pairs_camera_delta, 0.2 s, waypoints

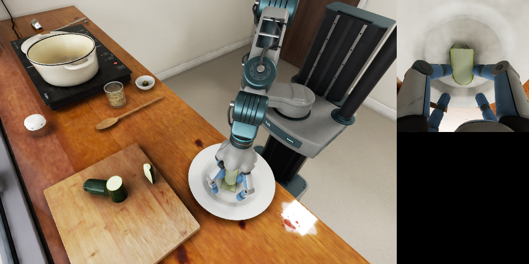R 94 151 681, -9 79 61, 49 57 -66, 70, tips 0 -38 157, 37 0 158, 0 51 158, -51 0 158. Camera 646, 4 -66 -75

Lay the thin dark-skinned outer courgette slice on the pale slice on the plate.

position x=+0 y=+3 z=+2 rotation rx=+0.0 ry=+0.0 rz=+0.0 grip=-2 thumb thumb_x=+0 thumb_y=+1 thumb_z=-1 index index_x=-2 index_y=+0 index_z=-1 middle middle_x=+0 middle_y=+0 middle_z=+0 ring ring_x=+0 ring_y=+0 ring_z=+0
